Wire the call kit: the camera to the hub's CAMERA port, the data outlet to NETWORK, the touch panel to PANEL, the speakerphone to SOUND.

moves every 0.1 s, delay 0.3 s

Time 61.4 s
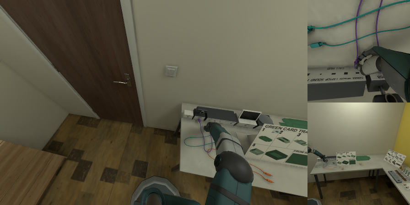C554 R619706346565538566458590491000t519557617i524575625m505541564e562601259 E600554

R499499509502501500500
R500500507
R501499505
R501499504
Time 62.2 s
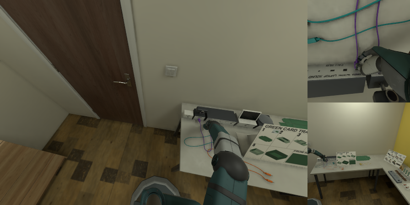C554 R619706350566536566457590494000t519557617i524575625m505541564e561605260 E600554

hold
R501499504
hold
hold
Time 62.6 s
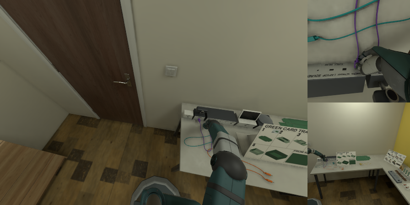C554 R618706352566536566457590494000t520559616i524576625m505541564e561606260 E600554

R501498504
R502497505
R502497506
R501499505
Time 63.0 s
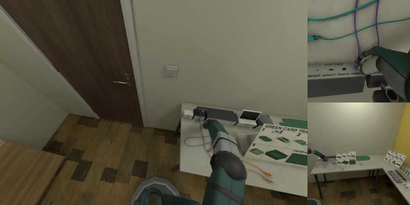C554 R618706352566537566457590493000t520559616i524576625m505541564e561606260 E600554

hold
R501499503
hold
hold
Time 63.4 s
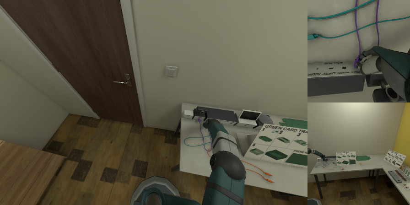C554 R618705353566536566457590494000t520560615i524576625m505541564e561607260 E600554

R501499500
R500499498
R500499498
hold
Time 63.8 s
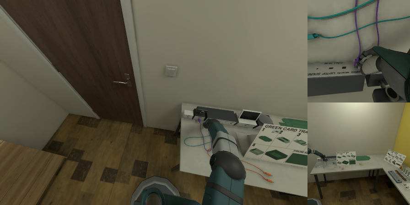C554 R618705353566536566457590494000t520560615i524577625m505541564e561607260 E600554

R500500499500500500500
R500500500
hold
hold
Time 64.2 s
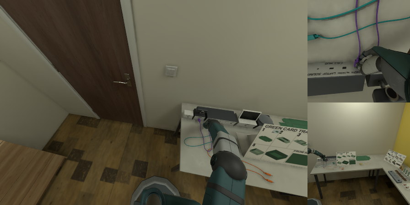C554 R618705352566536566457590494000t520559616i524576625m505541564e561606260 E600554

R500500500499498499500
R499500501498497499500
R499501502498496498500
R499501503498496498500
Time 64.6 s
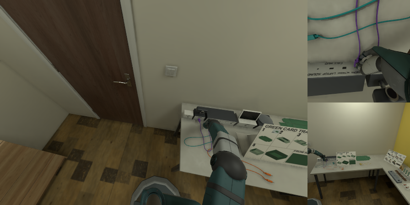C554 R618705352566536566457590494000t520559616i524576625m505541564e561606260 E600554

R500500503
R501500504
R501500503500499499500
hold
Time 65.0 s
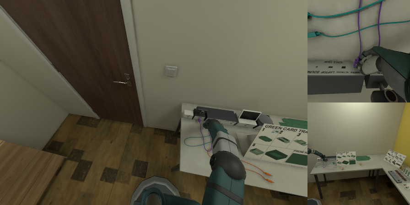C554 R618705353563537568460591489000t520559616i524576625m505541564e561607260 E600554

hold
hold
R500499500
R500499498
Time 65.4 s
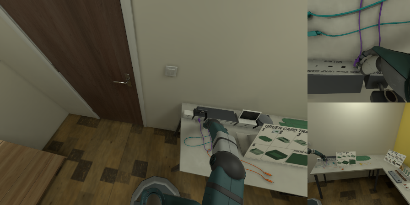C554 R618705353562537569460591488000t520560616i524576625m505541564e561607260 E600554

hold
hold
hold
R500500500500499500500
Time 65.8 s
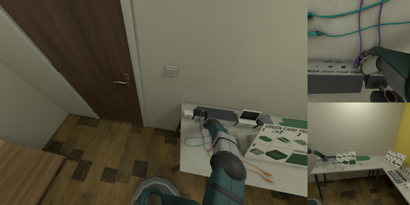C554 R618705352563536569460591488000t520559616i524576625m505541564e561606260 E600554

R500500501499498499500
R500500502499498499500
R500500503499498499500
R501500504
hold
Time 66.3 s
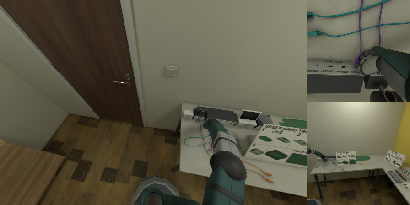C554 R618705353562536570461591487000t520559616i524576625m505541564e561606260 E600554

hold
hold
hold
hold
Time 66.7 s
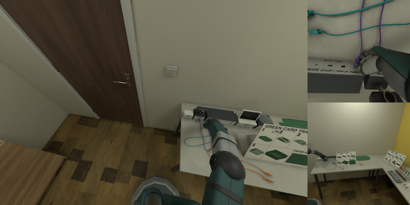C554 R618705353561537570462591485000t520560616i524577625m505541564e561607260 E600554

R501500501
hold
R500500500
R500499499
R500499500
R501499500
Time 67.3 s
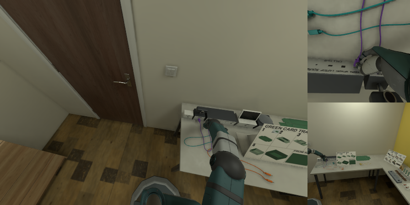C554 R618705353561537570462591485000t520560616i524577625m505541564e561607260 E600554

R501500499
R501500500
hold
R500500501
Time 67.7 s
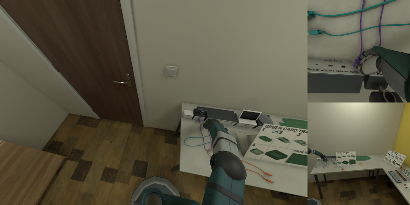C554 R618705353561537570462591485000t520559616i524576625m505541564e561606260 E600554

R500500502
hold
R501499501
R501500500
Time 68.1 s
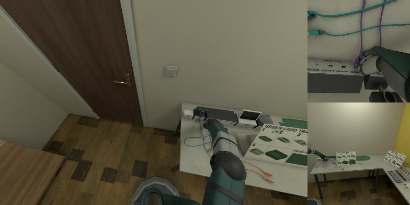C554 R618705353561537570462591485000t520559616i524576625m505541564e561607260 E600554

R500501499
R500502500
R500502500
R499501499
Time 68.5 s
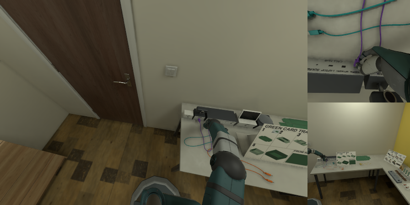C554 R618705353561537570462591485000t520559616i524576625m505541564e561607260 E600554

hold
R499500501
R499500502
hold
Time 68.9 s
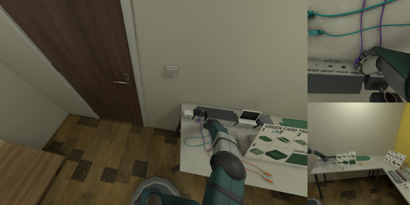C554 R618706353561536570462591486000t520559616i524576625m505541564e561607260 E600554

R500500502
hold
hold
R501500501
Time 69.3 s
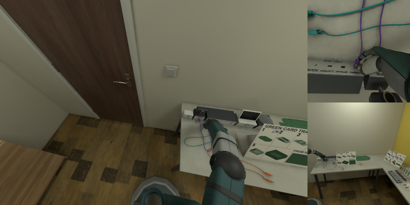C554 R618706353561537570462591485000t520559616i524576625m505541564e561607260 E600554

R499500500
hold
R499499500
R499498498
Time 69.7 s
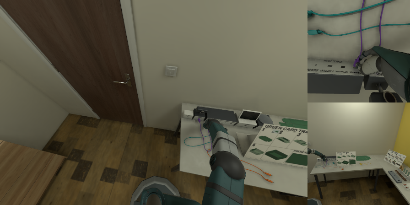C554 R618706353561537570462591485000t520559616i524576625m505541564e561607260 E600554

R499498499
R500499501
R500500502
R501500503
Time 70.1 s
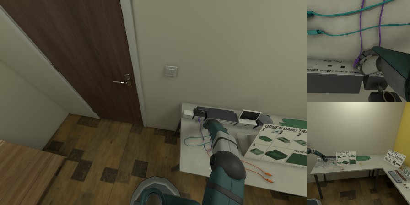C554 R617705353561536570462591486000t520559616i524576625m505541564e560606260 E600554

R500499502
hold
R501500501
hold
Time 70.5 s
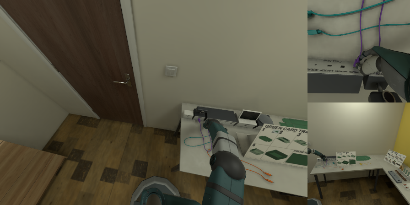C554 R617705353561537570462591485000t520559616i524576625m505541564e560607260 E600554

R501500502
R501500503
R501500503
hold
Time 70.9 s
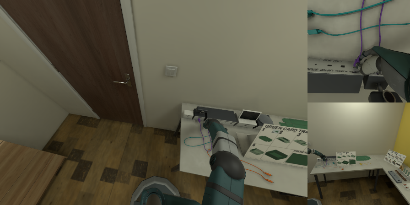C554 R617705353561537570462591485000t520559616i524576625m505541564e561607260 E600554

R501500502
hold
hold
R500500501
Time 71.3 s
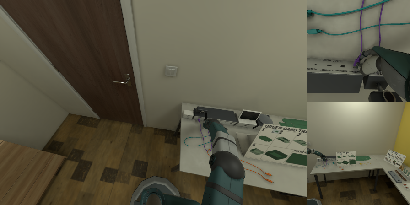C554 R617705354561537570462591485000t520559616i524576625m505541564e560607261 E600554

hold
R501500502500499499500
R501500501
R500500500
hold
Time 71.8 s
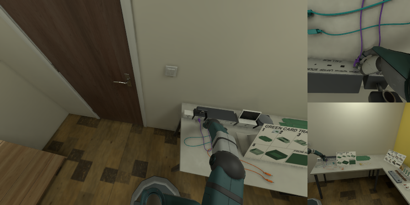C554 R617705353561537570462591485000t520559616i524576625m505541564e560607260 E600554

R500500499
R500499499
hold
R501499499
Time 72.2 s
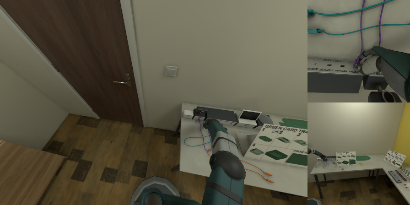C554 R617705353560537571462591485000t520559616i524576625m505541564e560607260 E600554

R502500498
R501500499
R501500500
R500499501
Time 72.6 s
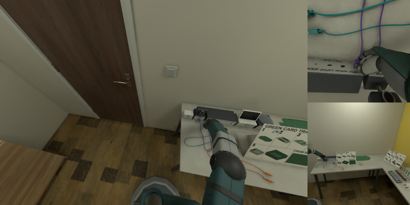C554 R617705353560536571463591485000t519559616i524576625m505541564e560606260 E600554

R501500502
hold
R500499502
R500499501
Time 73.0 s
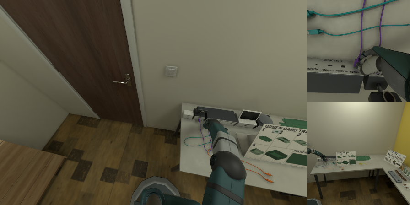C554 R618705353560537571463591485000t519559616i524576625m505541564e561606260 E600554

R500501500
R501502499
R500502499
R498501499
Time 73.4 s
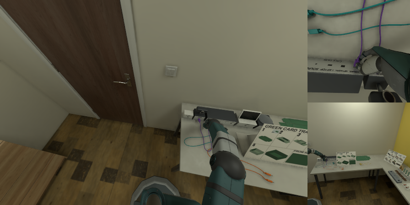C554 R617705353560537571462591485000t519559616i524576625m505541564e561607260 E600554

hold
R499501500
R500501501
R500500502
